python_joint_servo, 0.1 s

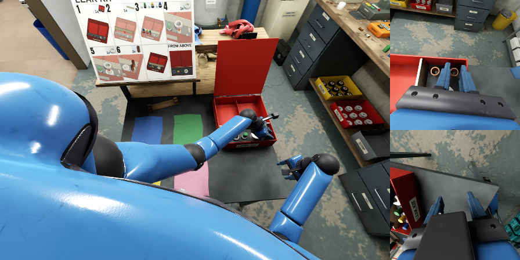R joints 12 2 108 11 -105 31, 464 -257 78, 13 16 -98, -63 -75 -21, 59. L joints -25 28 61 34 -58 129, 618 -149 82, 29 -65 -71, -92 -40 0, 24. Torso joints 716. Base. Head 26 60. Camera 90 29 825, 45 22 -87, 44 -90 0
right.servo_j([0.213, 0.043, 1.890, 0.190, -1.832, 0.549])
right.gripper.move(0.059)
left.servo_j([-0.435, 0.496, 1.069, 0.587, -1.004, 2.243])
left.gripper.move(0.024)
torso.move(0.716)
base.move(0.000, 0.000, 0.000)
head.move(0.451, 1.049)

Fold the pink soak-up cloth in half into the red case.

left.servo_j([-0.434, 0.487, 1.179, 0.556, -1.091, 2.304])
head.move(0.449, 1.050)
